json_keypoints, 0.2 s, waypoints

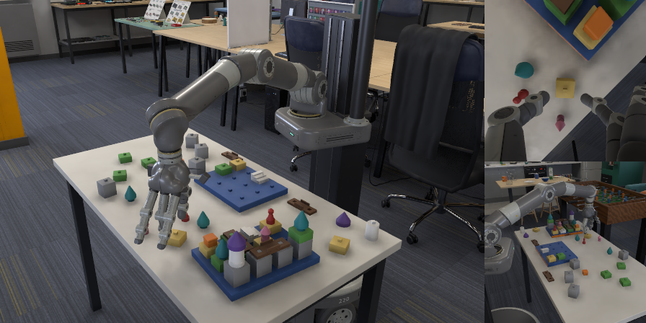R 680 431 70, 0 0 -100, 65 76 1, 58, tips 0 -41 176, 30 122 159, 0 40 178, -30 124 157. Base. Camera 854 1399 684, -32 -85 -42, -94 35 0
{"arm": {"points": [679.3, 430.8, 189.5, 654.7, 401.6, 69.3, 704.8, 461.0, 69.7], "thumb": [0.0, -41.5, 175.7], "index": [30.3, 122.1, 159.3], "middle": [0.0, 39.5, 178.1], "ring": [-30.3, 124.2, 157.0]}, "base": [0.0, 0.0, 0.000]}

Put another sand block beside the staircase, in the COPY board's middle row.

{"arm": {"points": [679.9, 431.1, 179.3, 655.4, 401.7, 59.1, 706.1, 460.5, 59.5], "thumb": [0.0, -41.1, 175.7], "index": [30.3, 125.5, 156.1], "middle": [0.0, 39.9, 178.0], "ring": [-30.3, 124.0, 157.4]}, "base": [0.2, 0.0, 0.000]}
